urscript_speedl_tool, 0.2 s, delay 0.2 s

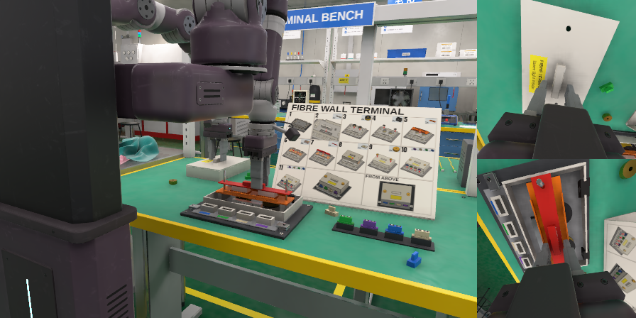R 59 233 816, 0 100 0, 47 0 88, 28. L -71 246 1184, 0 100 0, 87 0 -50, 38. Base. Camera 308, 0 21 98, 100 -2 0

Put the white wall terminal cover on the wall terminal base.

speedl(in_tool([0.000, -0.002, -0.001, 0.00, 0.00, 0.00]), a=5) # right
rq_move(179) # right
speedl(in_tool([0.000, 0.000, 0.000, 0.00, 0.00, 0.00]), a=5) # left
rq_move(152) # left
set_base([0.000, 0.000, 0.00])
